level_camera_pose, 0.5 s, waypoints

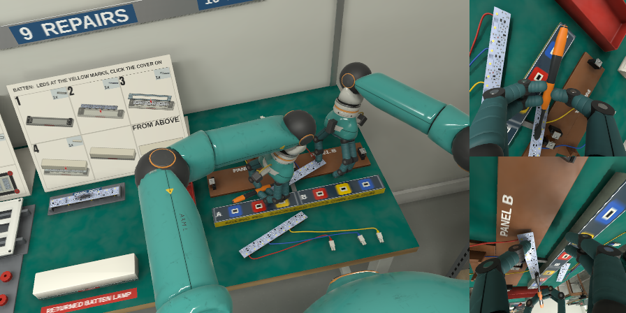R 154 869 686, -24 92 -32, 60 -12 -79, 54, tips 0 -36 145, 12 35 146, -12 35 146. L -26 848 598, -38 92 0, -62 -26 74, 6, tips 0 12 129, 12 -9 130, -12 -13 128. Base. Camera 910, -8 76 64, 99 10 0
R538717421476592468560488421054t500500500i500500500m500500500 L494712399462592500438474574006t500500500i500500500m500500500 B500500500

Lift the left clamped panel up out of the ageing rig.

R539718421477592467560487421057t500498500 L500706405461592500438474574000t500489494i500515490m500506497
